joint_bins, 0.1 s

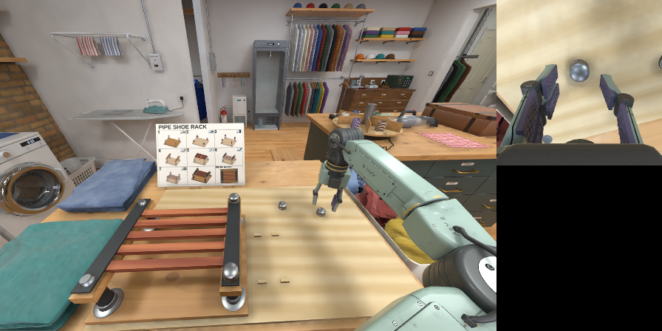R joints 94 102 -82 84 -78 99 29, 581 -436 75, 0 1 -100, 60 80 0, 54. Torso joints 618. Base. Camera 241 -28 510, 81 -26 -52, -31 -95 0

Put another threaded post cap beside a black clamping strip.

128 127 127 129 127 127 128 116 128 128 128 128
